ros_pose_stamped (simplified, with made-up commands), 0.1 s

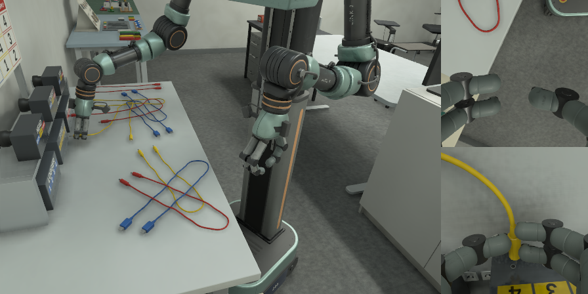R 501 -388 22, 27 -7 -96, 44 89 6, 4, tips 0 -11 130, 12 8 130, -12 11 131. L 351 273 169, 9 0 -100, -99 8 -9, 23, tips 0 21 130, 12 -20 131, -12 -20 131. Base. Camera 838 587 580, -62 -57 -53, -70 71 5
right_pose: {position: {x: 0.5014, y: -0.3882, z: 0.0216}, orientation: {x: 0.229, y: 0.963, z: -0.004, w: 0.139}}
right_gripper: {position: 0.0038}
right_thumb: {thumb_x: 0.0000, thumb_y: -0.0114, thumb_z: 0.1301}
right_index: {index_x: 0.0115, index_y: 0.0082, index_z: 0.1300}
right_middle: {middle_x: -0.0115, middle_y: 0.0106, middle_z: 0.1313}
left_pose: {position: {x: 0.3505, y: 0.2731, z: 0.1688}, orientation: {x: -0.679, y: 0.733, z: -0.031, w: 0.032}}
left_gripper: {position: 0.0234}
left_thumb: {thumb_x: 0.0000, thumb_y: 0.0209, thumb_z: 0.1296}
left_index: {index_x: 0.0115, index_y: -0.0196, index_z: 0.1306}
left_middle: {middle_x: -0.0115, middle_y: -0.0196, middle_z: 0.1306}
base: {forward: 0.0000, left: 0.0000, turn_left: 0.000}

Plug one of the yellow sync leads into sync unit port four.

right_pose: {position: {x: 0.5050, y: -0.3905, z: 0.0192}, orientation: {x: 0.228, y: 0.963, z: -0.005, w: 0.141}}
right_gripper: {position: 0.0000}
right_thumb: {thumb_x: 0.0000, thumb_y: 0.0055, thumb_z: 0.1181}
right_index: {index_x: 0.0115, index_y: -0.0038, index_z: 0.1230}
right_middle: {middle_x: -0.0115, middle_y: -0.0054, middle_z: 0.1223}
left_pose: {position: {x: 0.3504, y: 0.2734, z: 0.1687}, orientation: {x: -0.679, y: 0.733, z: -0.031, w: 0.032}}
left_thumb: {thumb_x: 0.0000, thumb_y: 0.0208, thumb_z: 0.1295}
left_index: {index_x: 0.0115, index_y: -0.0198, index_z: 0.1311}
left_middle: {middle_x: -0.0115, middle_y: -0.0198, middle_z: 0.1311}
base: {forward: 0.0001, left: -0.0001, turn_left: 0.000}
